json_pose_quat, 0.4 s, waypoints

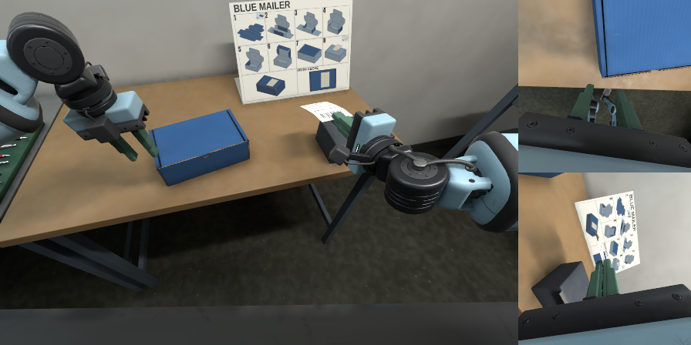R 560 -178 1018, 95 25 -17, 17 4 98, 0. L 494 239 989, 4 -15 -99, 10 -98 15, 36. Base. Head -1 52. Camera 183 -1 1316, 61 -1 -79, -1 -100 0
{"right": {"position": [0.560, -0.178, 1.018], "rotation": [0.390, 0.468, 0.607, 0.511], "gripper": 0.000}, "left": {"position": [0.494, 0.239, 0.989], "rotation": [0.075, 0.996, 0.053, 0.017], "gripper": 0.036}, "base": [0.000, 0.000, 0.000], "head": [-0.013, 0.911]}

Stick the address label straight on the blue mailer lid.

{"right": {"position": [0.573, -0.031, 1.011], "rotation": [0.370, 0.447, 0.628, 0.519]}, "left": {"position": [0.556, 0.261, 0.988], "rotation": [0.061, 0.989, 0.128, 0.031]}}
